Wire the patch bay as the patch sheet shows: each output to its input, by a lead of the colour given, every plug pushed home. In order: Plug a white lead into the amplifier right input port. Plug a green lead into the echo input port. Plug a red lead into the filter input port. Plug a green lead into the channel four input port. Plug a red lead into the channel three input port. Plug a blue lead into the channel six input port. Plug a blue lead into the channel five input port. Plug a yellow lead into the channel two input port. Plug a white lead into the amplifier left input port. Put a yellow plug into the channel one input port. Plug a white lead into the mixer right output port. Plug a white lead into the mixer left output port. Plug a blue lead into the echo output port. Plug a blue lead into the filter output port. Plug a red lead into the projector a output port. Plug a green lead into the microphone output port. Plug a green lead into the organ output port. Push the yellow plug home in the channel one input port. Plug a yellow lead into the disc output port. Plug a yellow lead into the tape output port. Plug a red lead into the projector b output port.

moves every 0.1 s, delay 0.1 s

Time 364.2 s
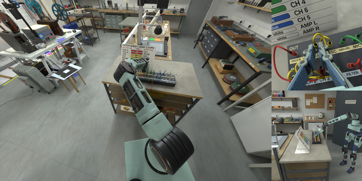C550 R525658465512576564598500481010e486571344

R500505500
hold
hold
R500507500
R500512500
R500515500
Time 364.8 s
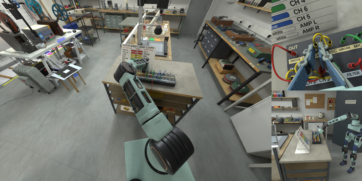C549 R525660465512576564598500481010e487572345

R500516499
R500516499
R500513499498500500500
hold
hold
